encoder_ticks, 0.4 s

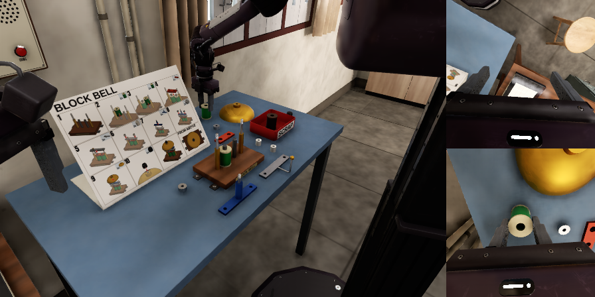R joints 66 26 -121 20 -51 27 33, 566 -436 873, -1 0 -100, -92 40 0, 40. L joints -32 124 12 100 -60 24 120, 451 441 1158, 0 0 -100, 0 100 0, 110. Torso joints 920. Base. Camera 180 572 1382, 25 -79 -56, -96 -29 0
2802,2346,672,2278,1463,2359,2428,40,1689,3461,2180,3186,1360,2322,3409,110,920,0,0,2048

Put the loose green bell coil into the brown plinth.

2844,2407,722,2382,1426,2290,2416,31,1690,3461,2180,3186,1360,2321,3409,110,920,0,0,2048
